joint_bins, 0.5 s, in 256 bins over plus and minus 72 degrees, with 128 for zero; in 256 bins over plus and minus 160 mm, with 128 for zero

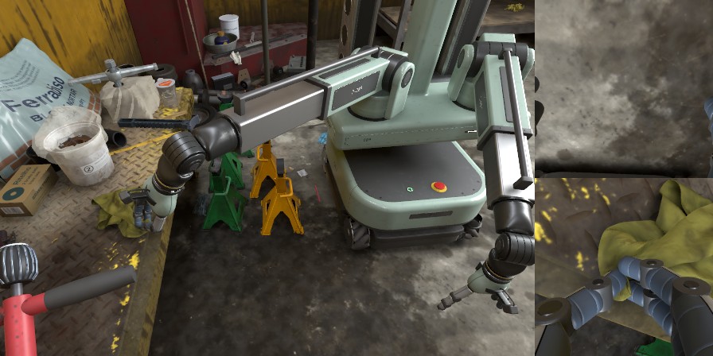R joints 52 95 228 -25 -72 100, 432 -811 470, -8 -55 -83, -84 -42 36, 0, tips 0 -7 146, 12 4 148, -12 6 148. L joints -20 72 157 0 -72 110, 566 -18 196, 0 0 -100, 0 -100 0, 126, tips 0 75 145, 12 -74 147, -12 -74 147. Torso joints 106. Camera 916 -546 1024, -73 3 -68, 8 100 -4

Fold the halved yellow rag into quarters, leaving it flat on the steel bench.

128 129 128 128 127 127 0 128 138 121 128 118 123 128 119 123 128 128 128 128 128 128 255 128 128 128 128 128 128 128 128 128 128
